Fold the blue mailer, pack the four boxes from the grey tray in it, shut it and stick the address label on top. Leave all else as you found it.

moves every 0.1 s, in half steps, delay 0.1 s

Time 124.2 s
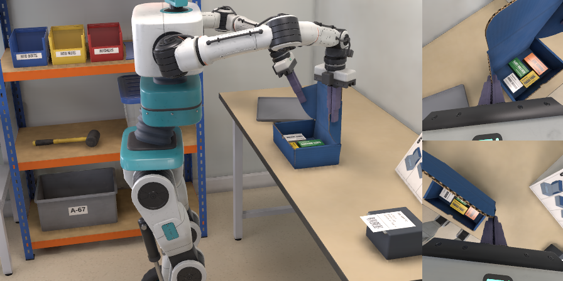C523 R600676691505600501558498418002e552589632 L586682753548587491479502402002e515621822

R495506515505548491500e495482503 L510512482499460491500
R496508513507544490500e493476502 L511514485497464489500
R496510513509538486500e494480498 L510516488498468485500
R496510513507534483500 L509518490497474482500
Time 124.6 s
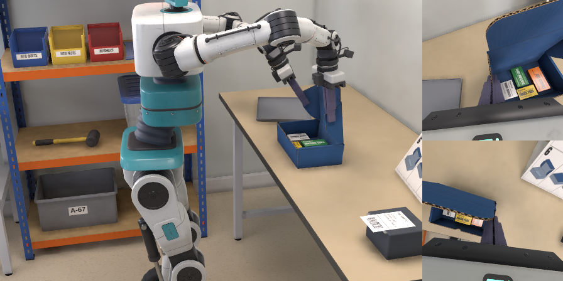C523 R599677693513599502530498405002e551586632 L588683750556583504505501400002e520625816

R496512511508532482500 L511518491498478480500
R496514507507522477500e495492494 L512520495498486479500
R495516503506514475500e500504487 L509522499500494475500e495524494
R494520500505510472500e502512488 L506526502503500471500
